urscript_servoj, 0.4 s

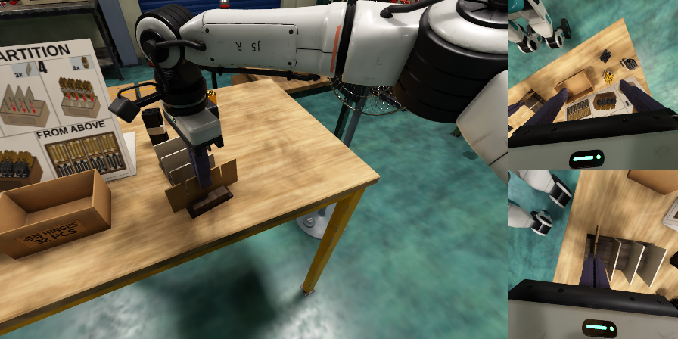R joints 104 -6 -100 65 -72 86 -54, 473 80 68, 0 -1 -100, 84 54 0, 2. L joints -6 123 22 89 123 -103 11, 376 462 256, 0 0 -100, 0 100 0, 128. Torso joints 294. Base. Head -3 45. Camera 151 -4 415, 71 -4 -71, -5 -100 0
servoj([1.8225, -0.0981, -1.7413, 1.1370, -1.2635, 1.5093, -0.9340]) # right
rq_move(251) # right
servoj([-0.1113, 2.1405, 0.3784, 1.5462, 2.1459, -1.7916, 0.1839]) # left
rq_move(0) # left
set_torso([0.294])
set_base([0.000, 0.000, 0.0000])
set_head([-0.0530, 0.7861])

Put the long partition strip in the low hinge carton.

servoj([1.8923, -0.1088, -1.6881, 1.0836, -1.2199, 1.5960, -0.9609]) # right
rq_move(255) # right
set_head([-0.0500, 0.7860])
